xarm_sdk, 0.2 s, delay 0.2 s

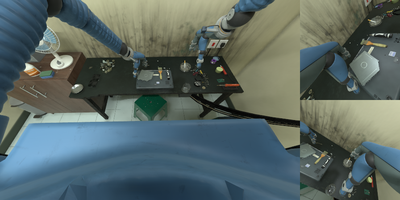R 700 -330 1050, 0 0 -100, 100 0 0, 154, tips 26 -17 196, 37 167 199, 7 168 200, -22 168 194. L 824 78 819, 0 1 -100, -86 51 1, 147, tips 26 12 198, 42 -161 200, 11 -161 200, -18 -65 106. Camera 91 -3 1486, 51 -1 -86, -2 -100 0
right.set_servo_cartesian([700.4, -329.9, 1049.8, -179.9, -0.1, 90.0])
right.set_gripper_position(850)
right.move_thumb(26.3, -17.3, 196.4)
right.move_index(37.1, 167.0, 198.5)
right.move_middle(7.0, 167.8, 199.6)
right.move_ring(-22.1, 168.4, 193.7)
left.set_servo_cartesian([824.5, 78.0, 818.6, 179.6, 0.4, -120.9])
left.set_gripper_position(811)
left.move_thumb(26.2, 11.7, 198.0)
left.move_index(41.9, -161.0, 199.8)
left.move_middle(11.2, -160.6, 199.8)
left.move_ring(-18.4, -64.8, 106.4)

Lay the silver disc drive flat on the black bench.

right.set_servo_cartesian([700.5, -330.0, 1049.8, -179.9, -0.1, 89.9])
left.set_servo_cartesian([815.0, 65.5, 821.2, 179.6, 0.2, -118.8])
left.set_gripper_position(809)
left.move_thumb(26.2, 11.2, 197.7)
left.move_index(41.8, -160.9, 199.8)
left.move_middle(11.2, -160.9, 199.8)
left.move_ring(-18.4, -64.8, 106.5)
